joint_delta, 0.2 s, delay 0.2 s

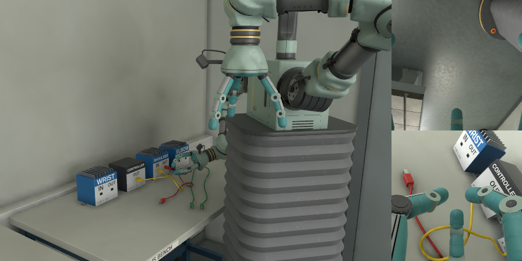R joints 0 78 -77 116 78 68 29, 328 -377 109, 94 20 -29, 22 -97 4, 24, tips 0 -20 147, 17 10 147, -18 10 147. L joints 8 121 9 119 -90 109 -96, 299 412 484, 0 0 -100, 0 -100 0, 142, tips 0 82 147, 71 -41 147, -71 -41 147. Torso joints 488. Base. Camera 537 1131 627, -19 -96 -22, -98 19 1

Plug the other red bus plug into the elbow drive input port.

R605476507481621188374501t500501500i500500500m500500500 L501500500500500500500500 B500500500
